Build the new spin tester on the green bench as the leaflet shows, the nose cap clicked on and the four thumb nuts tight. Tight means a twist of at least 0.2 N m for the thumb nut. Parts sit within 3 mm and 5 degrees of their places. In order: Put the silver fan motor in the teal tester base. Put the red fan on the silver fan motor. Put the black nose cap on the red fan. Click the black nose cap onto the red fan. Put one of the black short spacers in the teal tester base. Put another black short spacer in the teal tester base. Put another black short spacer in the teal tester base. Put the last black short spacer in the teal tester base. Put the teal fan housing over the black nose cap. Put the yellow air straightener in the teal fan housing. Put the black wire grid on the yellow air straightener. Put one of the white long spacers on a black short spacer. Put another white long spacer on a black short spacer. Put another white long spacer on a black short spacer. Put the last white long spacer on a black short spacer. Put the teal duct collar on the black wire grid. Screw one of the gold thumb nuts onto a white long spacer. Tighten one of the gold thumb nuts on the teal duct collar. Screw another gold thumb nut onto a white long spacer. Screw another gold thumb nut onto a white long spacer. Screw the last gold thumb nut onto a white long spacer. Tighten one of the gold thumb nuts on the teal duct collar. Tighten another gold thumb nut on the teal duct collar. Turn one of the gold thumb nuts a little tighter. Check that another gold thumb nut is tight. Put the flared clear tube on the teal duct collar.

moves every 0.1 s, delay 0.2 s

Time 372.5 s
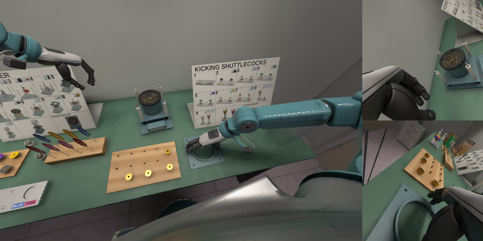C553 R527625306501600500400501496096t513486622i524629612m504627621e615549297 L410567344500600500444500417019t515470625i521436626m504436625e392548261 E481553

R500501500
Ri500498501
hold
Ri500498501
Ri500499501
R500500500501499501500i500499501
Ri500499501
R500500500500500501500
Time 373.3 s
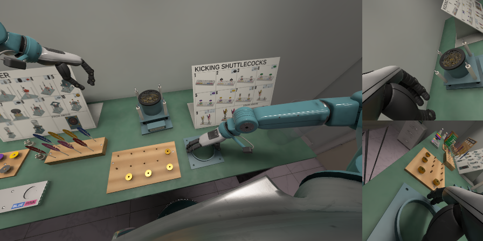C553 R527626306502600500400502496096t513487622i524625613m504627621e615549297 L410567344500600500444500417019t515470625i521436626m504436625e392548261 E481553

hold
hold
Rt501499500m500496502
hold
hold
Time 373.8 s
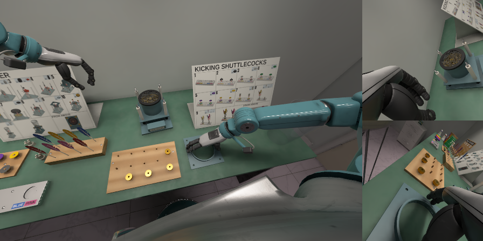C553 R527626306501600500400501496096t513486622i523624614m504627621e615549297 L410567344500600500444500417019t515470625i521436626m504436625e392548261 E481553

Rt500499500
Rm500499500
hold
Rm500499500
Rm500499500
Rt500499499m500499500
Rm500499500
Rm500498500
Rt503499500
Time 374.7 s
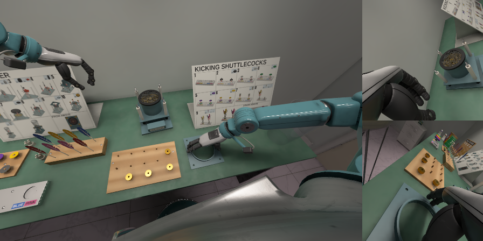C553 R527626306501600500400501496096t514485622i523624614m504621623e615549297 L410567344500600500444500417019t515470625i521436626m504436625e392548261 E481553

Rt503498499m500498500
Rt501499499
hold
Rt501498500m500499501
Rt502498500
